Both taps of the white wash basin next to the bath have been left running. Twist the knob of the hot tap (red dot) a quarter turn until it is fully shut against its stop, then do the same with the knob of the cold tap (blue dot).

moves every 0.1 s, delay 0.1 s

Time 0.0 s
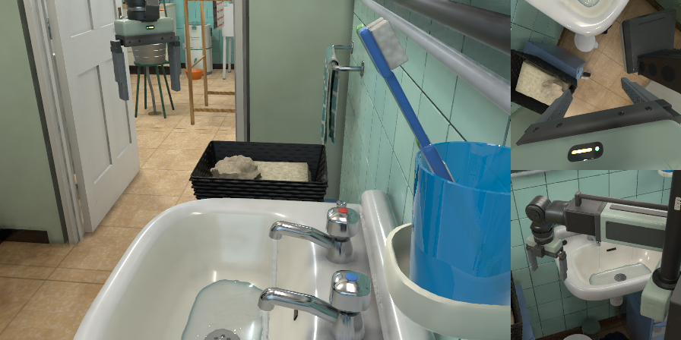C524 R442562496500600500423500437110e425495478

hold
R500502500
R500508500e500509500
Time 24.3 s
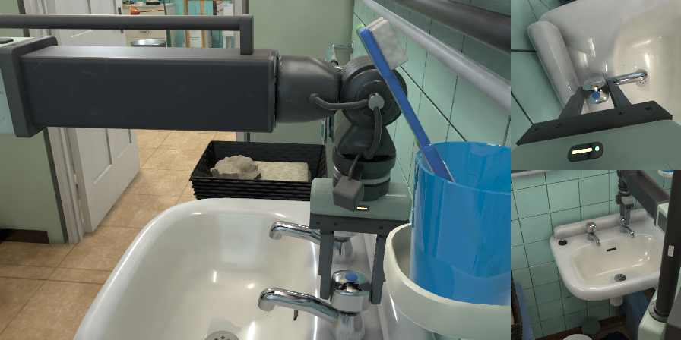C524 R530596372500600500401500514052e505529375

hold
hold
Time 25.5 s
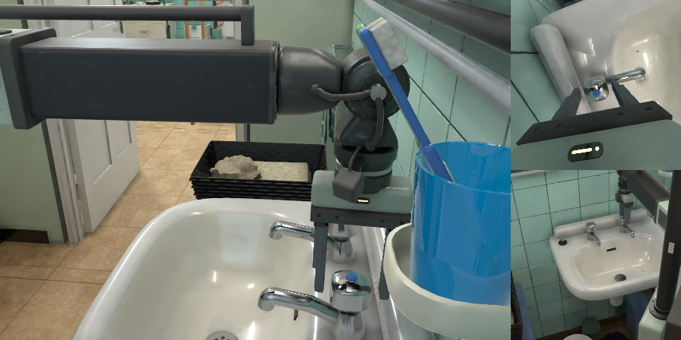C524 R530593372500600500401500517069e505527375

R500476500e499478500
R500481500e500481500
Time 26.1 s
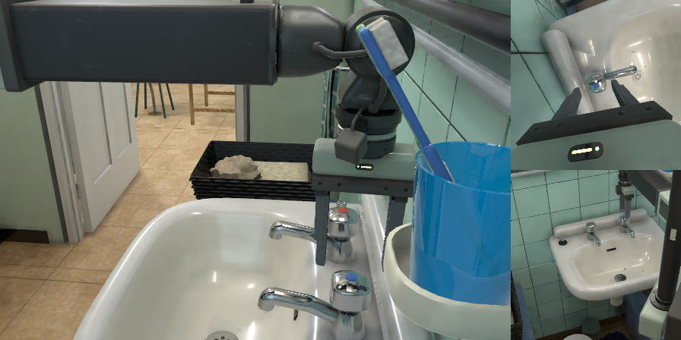C524 R530584372500600500401500517069e505517375

R489500501500500500540
R481500502500500500540
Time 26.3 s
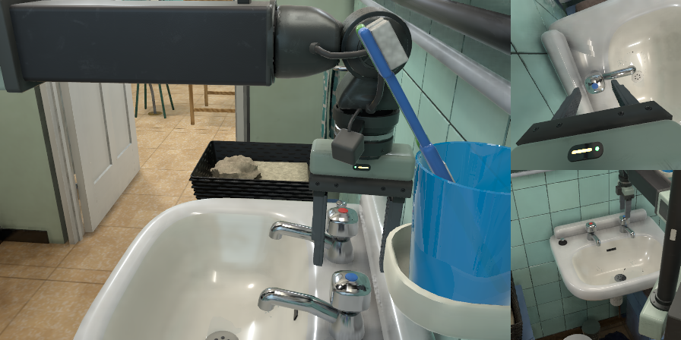C524 R528584373500600500401500517069e504517375

R473500502500500500540
R465500503500500500520
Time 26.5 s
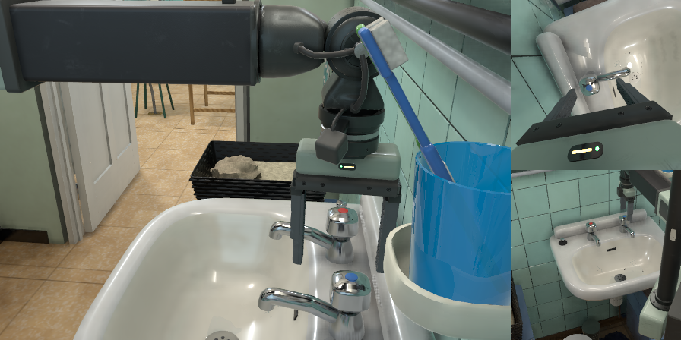C524 R524584373500600500401500517105e500517375

R461500504
R459500505
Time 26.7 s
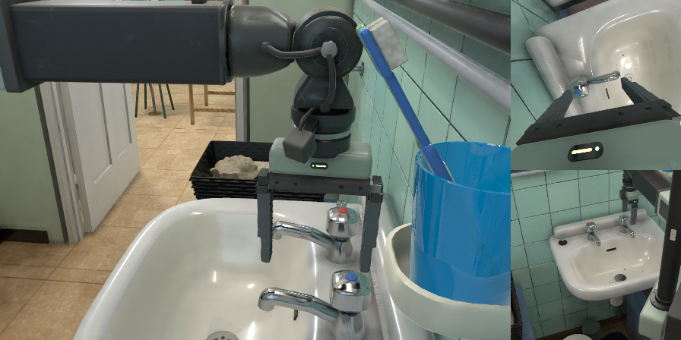C524 R516584374500600500401500517110e493517376

R458500505
R458500505
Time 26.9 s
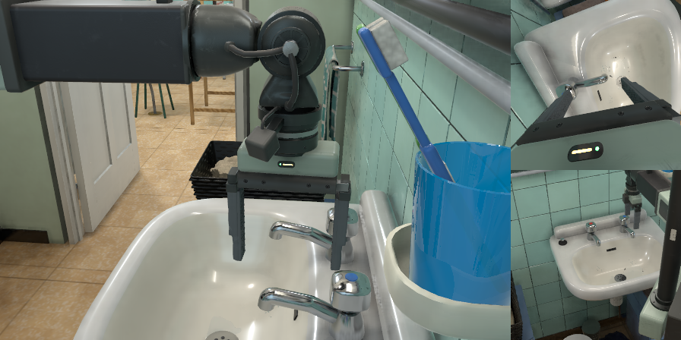C524 R507584375501600500401501517110e484517377

R470500503
R488500501
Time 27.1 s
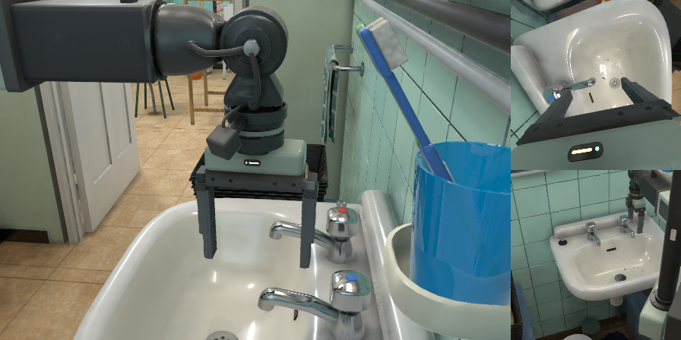C524 R498584375501600500401501517110e475517377

hold
hold
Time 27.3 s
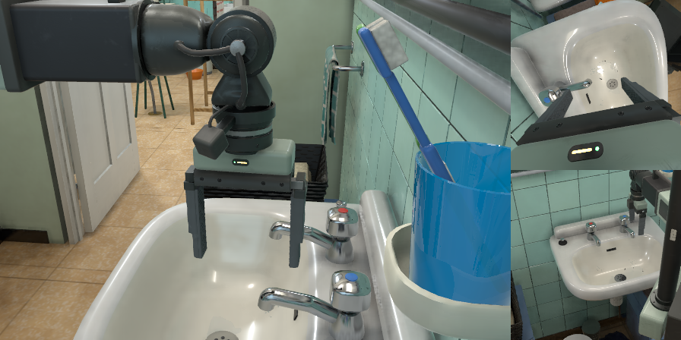C524 R497584376500600500401500517110e471517378

hold
R500499500
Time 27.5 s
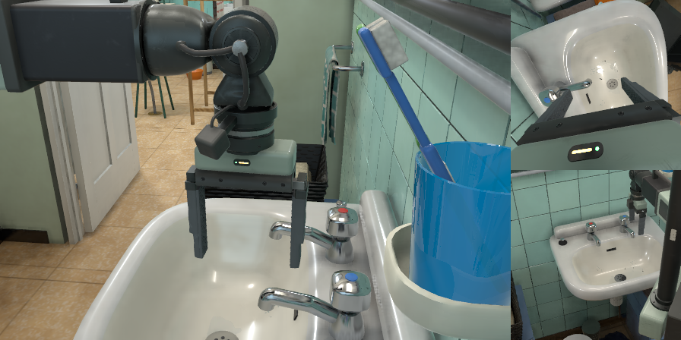C524 R497584376500600500401500517110e472517378

R500495500e500495500
R500488500e500488500
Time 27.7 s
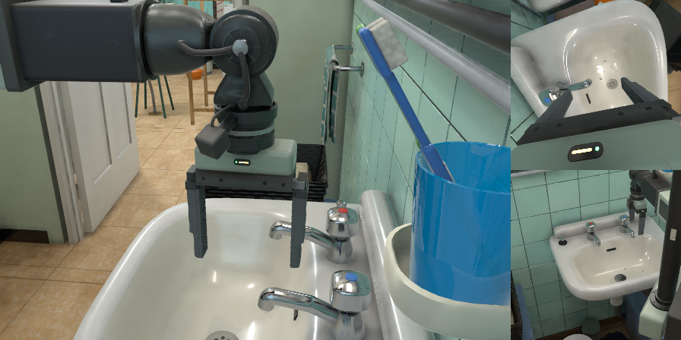C524 R497584376500600500401500517110e472517378

R500480500e500482500
R500474500e500478500
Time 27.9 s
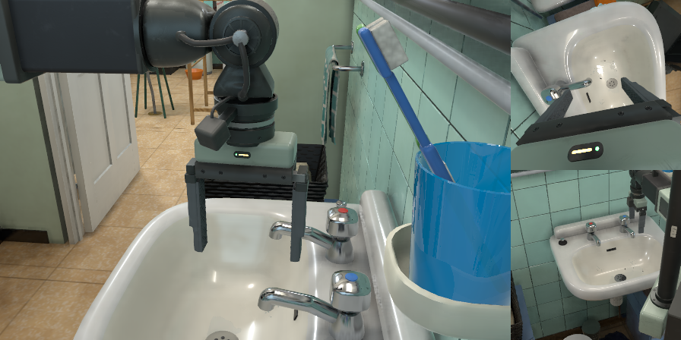C524 R497580376500600500401500517110e472514378

R500471500e500477500
R500471500e499478500
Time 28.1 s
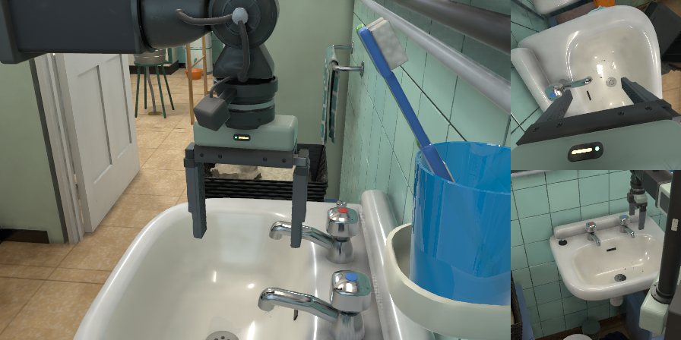C524 R497575376500600500401500517110e472509378

R500471500e499478500
R500471500e499478500
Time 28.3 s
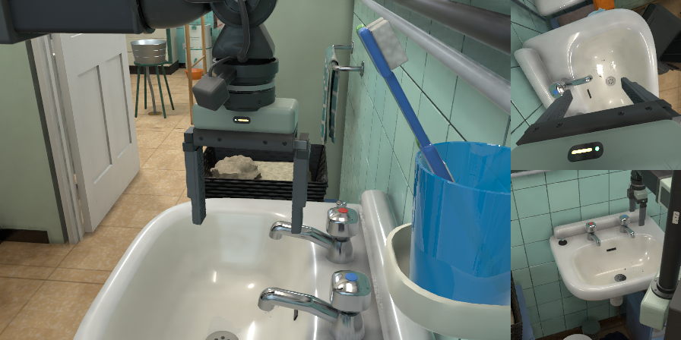C524 R497570376500600500401500517110e472505378

R500475500e499478500
R500482500e499482500
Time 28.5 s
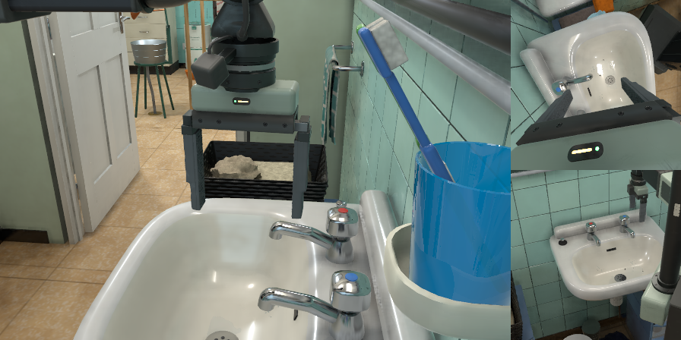C524 R497565376500600500401500517110e472499378

hold
hold
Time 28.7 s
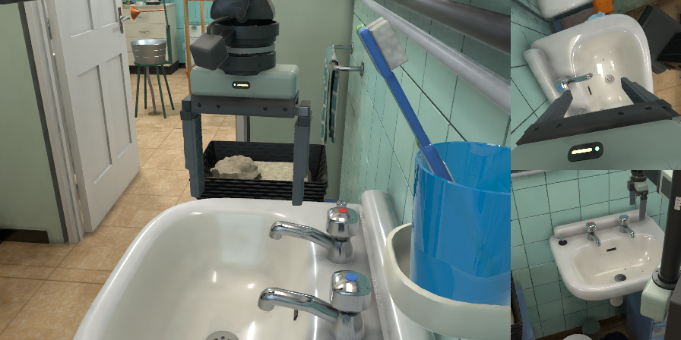C524 R497562376500600500401500517110e472495378

hold
hold
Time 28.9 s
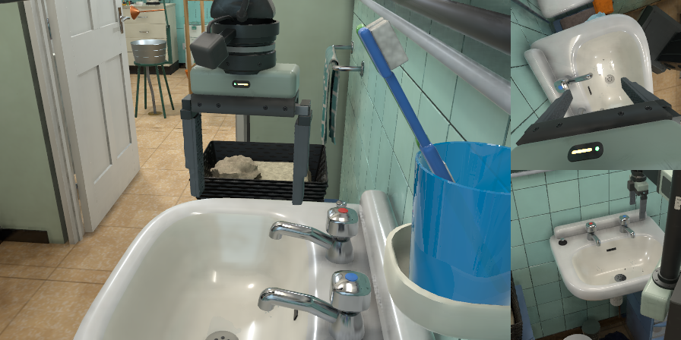C524 R497562376500600500401500517110e472495378

hold
hold
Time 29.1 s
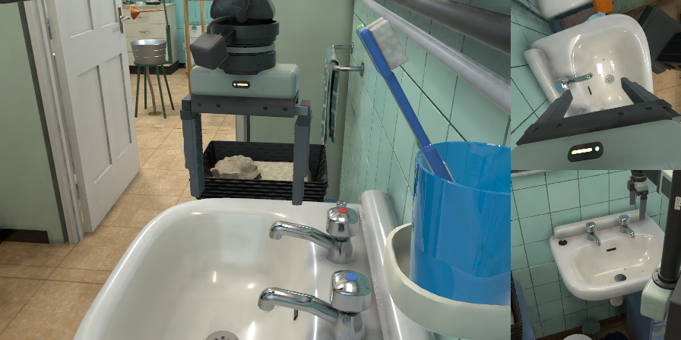C524 R497562376500600500401500517110e472495378

hold
hold
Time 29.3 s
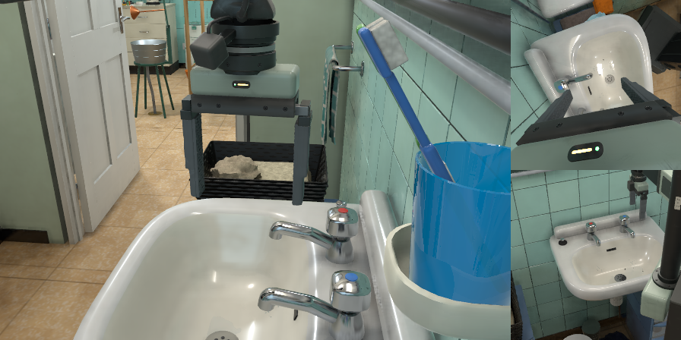C524 R497562376500600500401500517110e472495378

hold
hold
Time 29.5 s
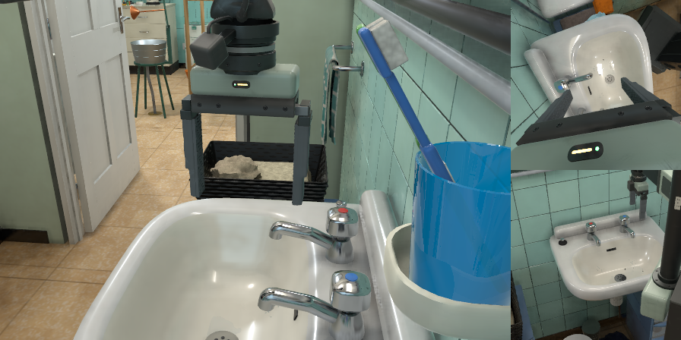C524 R497562376500600500401500517110e472495378

hold
hold
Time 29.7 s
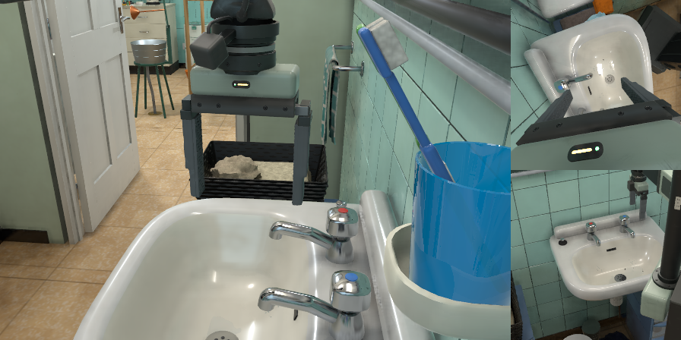C524 R497562376500600500401500517110e472495378

hold
hold
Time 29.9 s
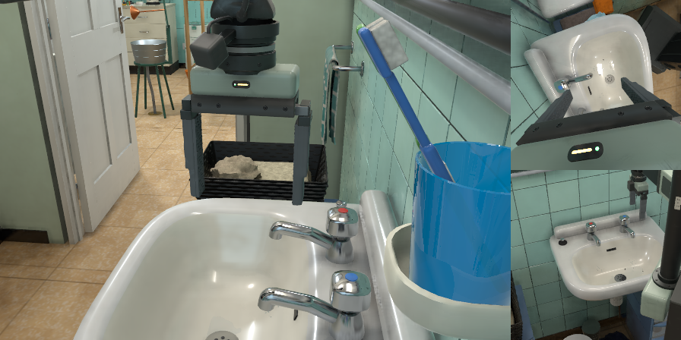C524 R497562376500600500401500517110e472495378

hold
hold
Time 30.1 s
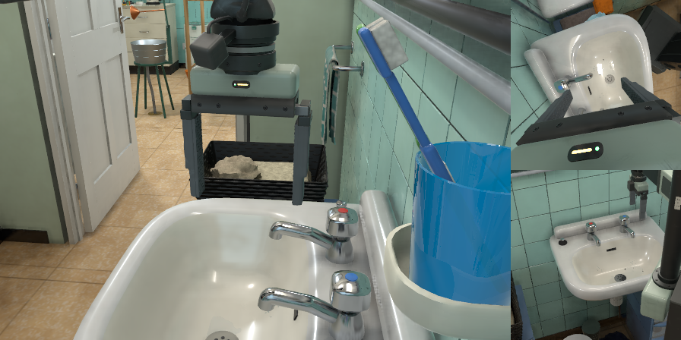C524 R497562376500600500401500517110e472495378

hold
hold
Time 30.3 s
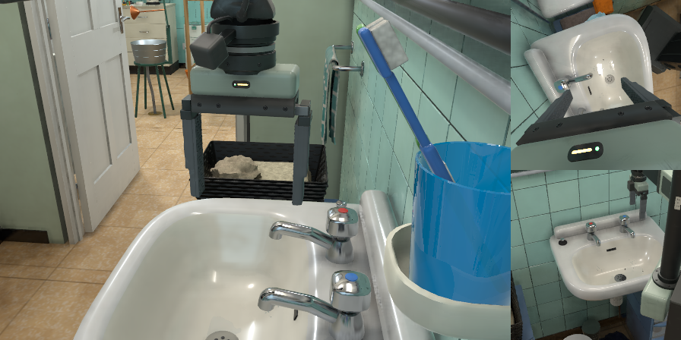C524 R497562376500600500401500517110e472495378

done
